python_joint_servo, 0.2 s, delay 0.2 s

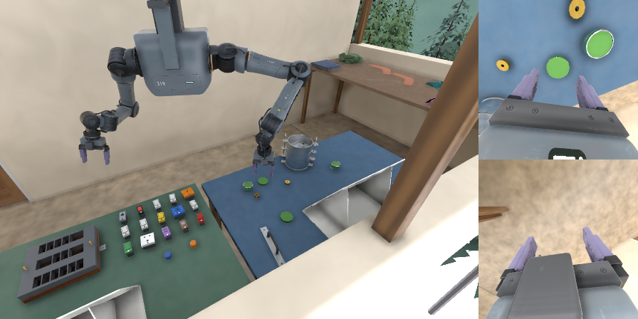R joints -33 15 13 139 51 -103 -51, 249 -427 150, 17 -18 -97, -1 -98 18, 94. L joints 56 77 -92 115 -60 -21 -75, 310 394 63, 0 0 -100, -30 -95 0, 72. Torso joints 508. Base. Camera 1213 240 835, -80 3 -60, 6 100 -3
right.servo_j([-0.571, 0.270, 0.221, 2.425, 0.894, -1.789, -0.883])
right.gripper.move(0.094)
left.servo_j([0.972, 1.336, -1.602, 2.001, -1.046, -0.365, -1.309])
left.gripper.move(0.072)
torso.move(0.508)
base.move(0.000, 0.000, 0.000)

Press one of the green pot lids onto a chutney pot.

left.servo_j([0.907, 1.282, -1.629, 1.909, -0.946, -0.384, -1.379])
